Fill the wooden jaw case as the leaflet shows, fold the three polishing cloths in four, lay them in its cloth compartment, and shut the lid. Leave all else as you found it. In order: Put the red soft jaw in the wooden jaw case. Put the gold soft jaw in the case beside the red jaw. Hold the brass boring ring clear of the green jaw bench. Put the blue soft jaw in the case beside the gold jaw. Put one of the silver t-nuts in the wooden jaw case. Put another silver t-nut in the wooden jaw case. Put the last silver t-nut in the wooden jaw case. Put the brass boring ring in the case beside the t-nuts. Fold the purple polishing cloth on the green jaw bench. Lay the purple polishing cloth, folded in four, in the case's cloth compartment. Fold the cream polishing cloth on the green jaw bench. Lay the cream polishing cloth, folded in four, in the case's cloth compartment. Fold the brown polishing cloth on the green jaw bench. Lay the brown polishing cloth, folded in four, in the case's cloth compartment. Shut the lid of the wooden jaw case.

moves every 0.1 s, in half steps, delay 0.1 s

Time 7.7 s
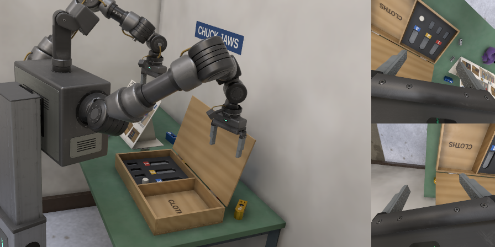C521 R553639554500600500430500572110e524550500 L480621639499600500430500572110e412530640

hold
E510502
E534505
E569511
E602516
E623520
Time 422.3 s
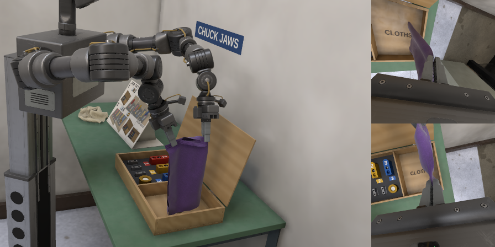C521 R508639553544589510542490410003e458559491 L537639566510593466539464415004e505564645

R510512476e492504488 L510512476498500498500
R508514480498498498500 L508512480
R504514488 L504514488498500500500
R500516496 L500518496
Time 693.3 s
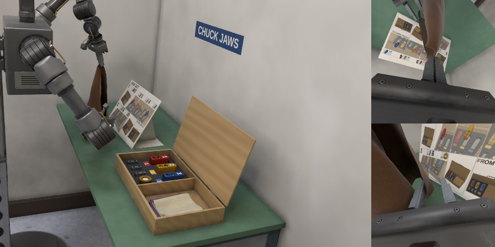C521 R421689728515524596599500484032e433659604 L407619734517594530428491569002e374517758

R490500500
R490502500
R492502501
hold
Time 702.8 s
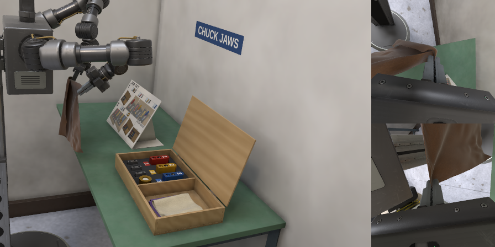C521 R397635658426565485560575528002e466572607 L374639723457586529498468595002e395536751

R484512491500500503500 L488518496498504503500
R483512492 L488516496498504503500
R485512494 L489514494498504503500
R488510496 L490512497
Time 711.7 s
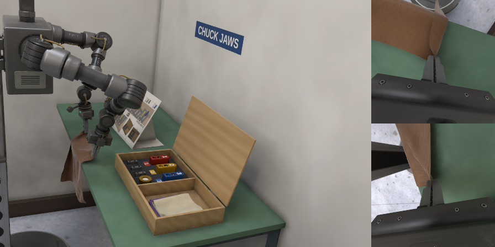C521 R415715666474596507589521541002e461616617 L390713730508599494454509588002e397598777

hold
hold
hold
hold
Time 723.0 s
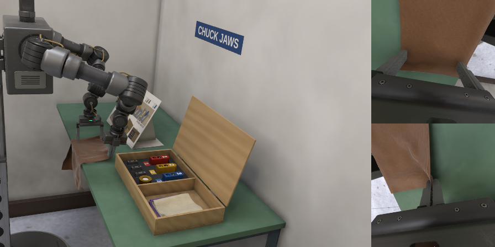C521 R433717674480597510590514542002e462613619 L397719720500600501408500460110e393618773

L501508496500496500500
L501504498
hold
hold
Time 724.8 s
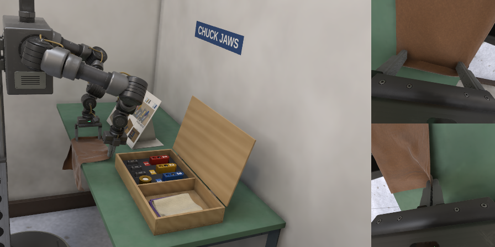C521 R433717674480597510590514542002e462613619 L394722725501600500409500458110e390619777

L489500524
L489500522
L491500518
hold
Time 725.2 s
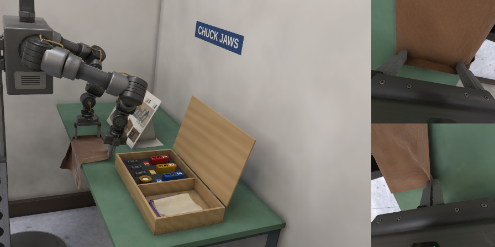C521 R433717674480597510590514542002e462613619 L392722729501600500409501458110e387619782

L498500503
hold
hold
hold
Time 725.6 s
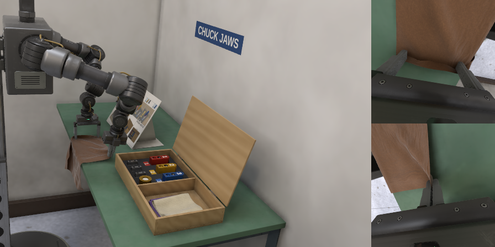C521 R433717674480597510590514542002e462613619 L391722731501600500409501458110e386619783

hold
hold
hold
hold
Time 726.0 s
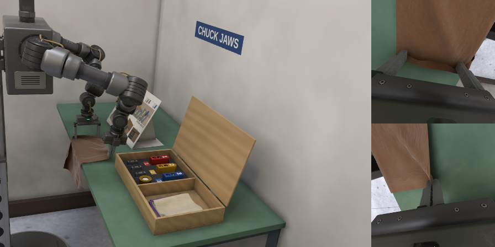C521 R433717674480597510590514542002e462613619 L391722731501600500409501458110e386619783

hold
hold
hold
hold
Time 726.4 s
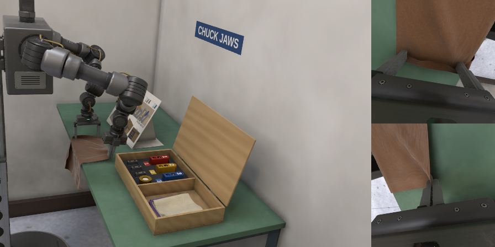C521 R433717674480597510590514542002e462613619 L391722731501600500409500458110e386619783

hold
hold
hold
hold
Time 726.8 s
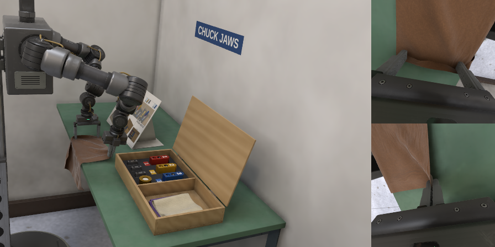C521 R433717674480597510590514542002e462613619 L391722731501600500409500458110e386619783

hold
L498498506500500503500
L495498514
L491498518
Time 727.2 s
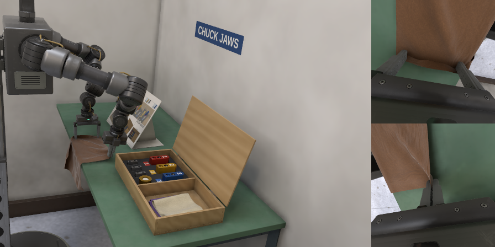C521 R433717674480597510590514542002e462613619 L391722731499600500409500458110e386618783

L489500522
L489500522
L489500524
L489500524
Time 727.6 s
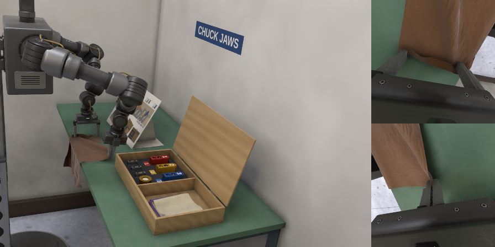C521 R433717674480597510590514542002e462613619 L389722735499600500409499458110e383618786

L489500524
L488500523
L490500520
L491500516
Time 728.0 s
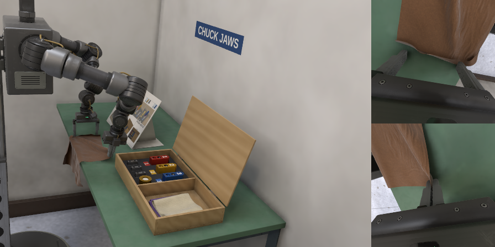C521 R433717674480597510590514542002e462613619 L387722739499600500409499458110e380617790

L494500511
L497500508
hold
hold
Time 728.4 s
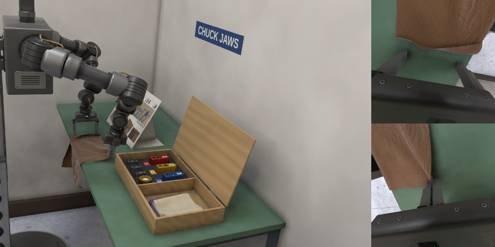C521 R433717674480597510590514542002e462613619 L386722741499600500409499458110e378617792

hold
hold
hold
hold
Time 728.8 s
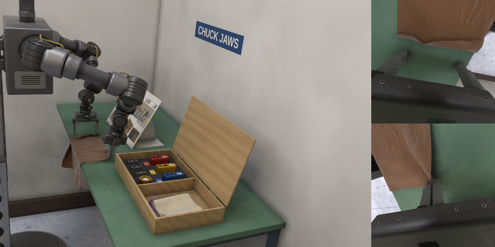C521 R433717674480597510590514542002e462613619 L386722742499600500409499458110e378617792

hold
hold
hold
hold
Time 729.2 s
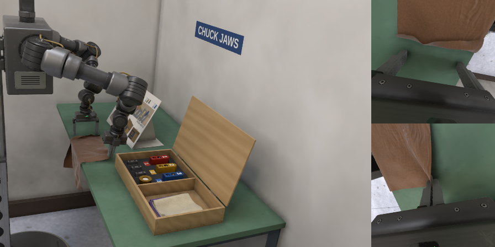C521 R433717674480597510590514542002e462613619 L386722742499600500409499458110e378617792

hold
hold
hold
hold
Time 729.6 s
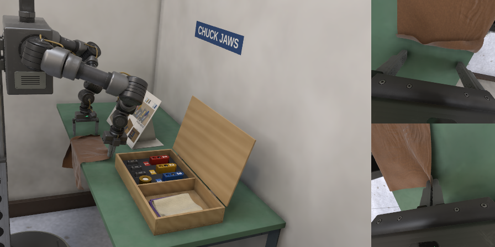C521 R433717674480597510590514542002e462613619 L386722742499600500409499458110e378617792

hold
hold
hold
hold
hold
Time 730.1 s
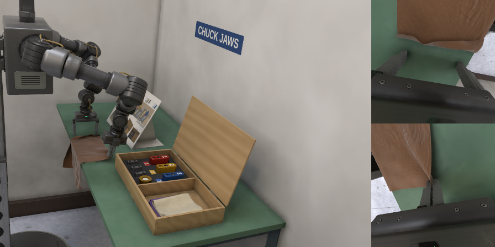C521 R433717674480597510590514542002e462613619 L386722742499600500409499458110e378617792

hold
hold
L501496498500500500460
L501494498500500500460
L505488496500500500460
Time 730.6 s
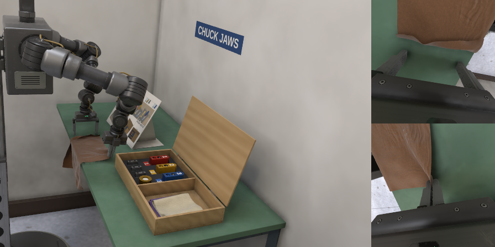C521 R433717674480597510590514542002e462613619 L386721741499600500409499458109e378616792

L505484496500500500460
L511478496501500498460
L512476494501500498466
L519478492
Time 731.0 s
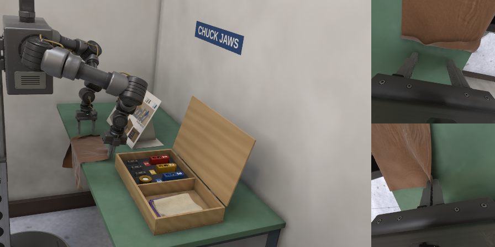C521 R433717674480597510590514542002e462613619 L388718741500600500409500458058e379615792

L521484488
L529492484
L530496483
L533498482
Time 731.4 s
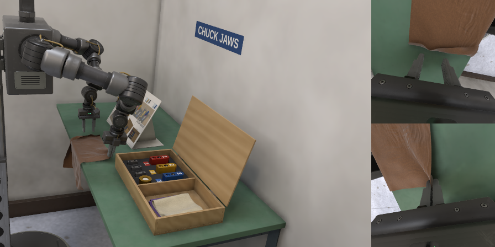C521 R433717674480597510590514542002e462613619 L392716739500600500409500458040e382612790

L533498482
L533500482
L532502481
L528506483
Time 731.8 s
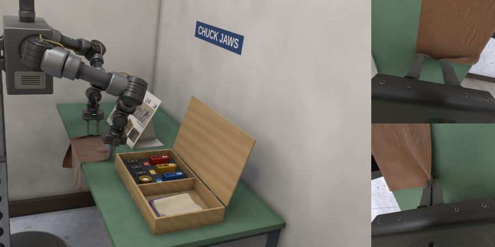C521 R433717674480597510590514542002e462613619 L398715735500600501409500458040e386612786

L524508485
L517512490
L512516494
L507518498e504506491
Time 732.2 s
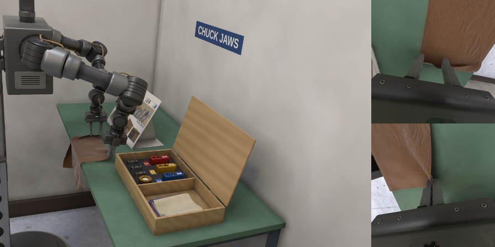C521 R433717674480597510590514542002e462613619 L402717733500600500409500458040e389613782

L506516499
L504512498
L502508497
hold
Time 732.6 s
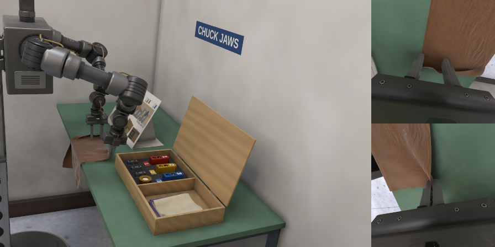C521 R433717674480597510590514542002e462613619 L403720732500600500409500458040e390614780

L500502500
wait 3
L499502502
L499506502
L499508504
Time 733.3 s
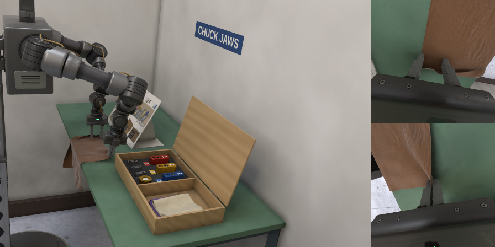C521 R433717674480597510590514542002e462613619 L403721732500600500409500458040e389615780

L498506506
L496502509
L493500512
L494500515
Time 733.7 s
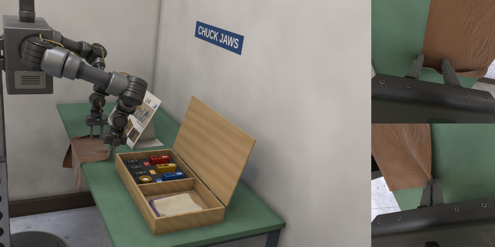C521 R433717674480597510590514542002e462613619 L403722734500600500409500458040e389616781

L492500517
L492500517
L492500517
L494500515
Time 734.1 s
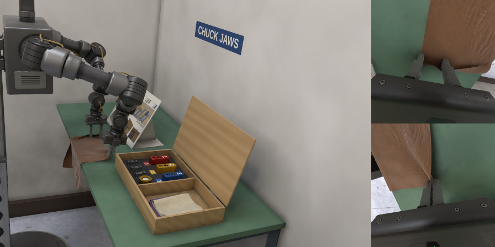C521 R433717674480597510590514542002e462613619 L401722737500600500409500458040e387615783

L492500514
L493500512
L494502511
hold
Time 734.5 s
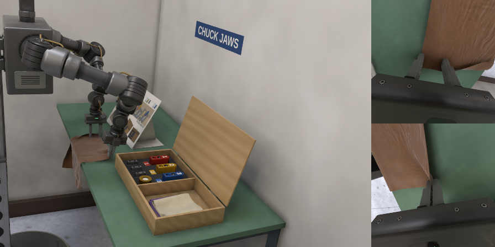C521 R433717674480597510590514542002e462613619 L400722739500600500409500458040e385615786

L498504503
hold
hold
L500502500
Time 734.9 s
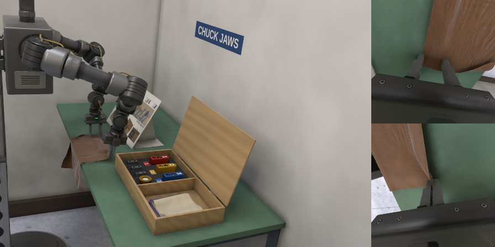C521 R433717674480597510590514542002e462613619 L400722740500600500409500458040e384615786

hold
hold
hold
hold
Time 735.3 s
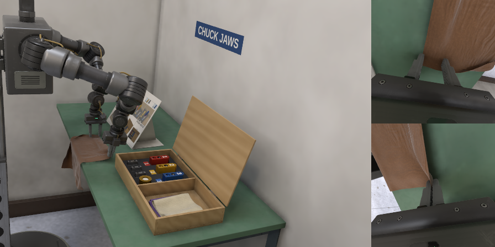C521 R433717674480597510590514542002e462613619 L400722740500600500409500458040e384615786

hold
hold
hold
hold
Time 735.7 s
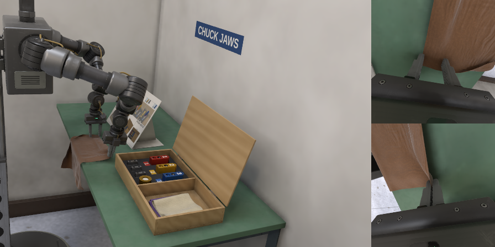C521 R433717674480597510590514542002e462613619 L400722740500600500409500458040e384615786

hold
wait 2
L500502500498500499497
L498502499
L497504498
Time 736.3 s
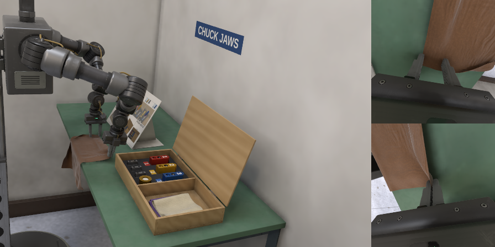C521 R433717674480597510590514542002e462613619 L400722740500600500409500458040e384615786

L497504498500500500497
L494504498
L494504498500500500497
L492504497
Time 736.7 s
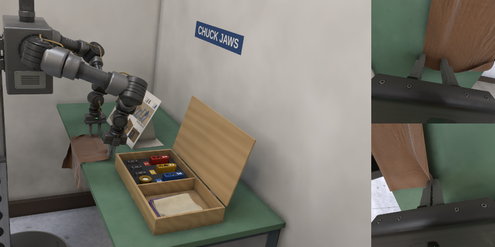C521 R433717674480597510590514542002e462613619 L399722740500600500409500458034e384615787

L494504498500500500497
L494504498
L495504496500500500497
L495504496
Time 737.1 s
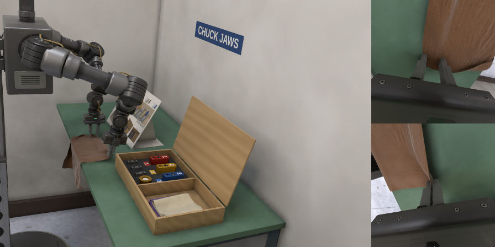C521 R433717674480597510590514542002e462613619 L398722739500600500409500458028e384615787

L497504498498500499497
hold
L498504499500500500497
hold
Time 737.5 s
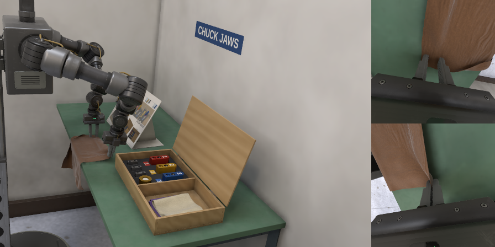C521 R433717674480597510590514542002e462613619 L398722739500600499409500458022e383616787

L500504500500500500497
hold
R500500500
hold
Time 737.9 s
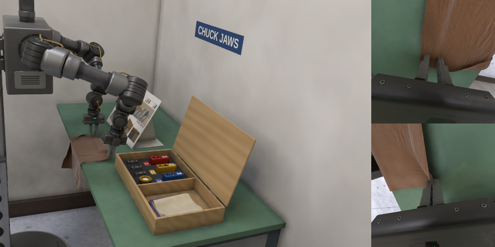C521 R433717674480597510590514542002e462613619 L398722739500600500409500458017e384616787

L502504501500500500533
L503502502
L506502505
L508502506501500498500
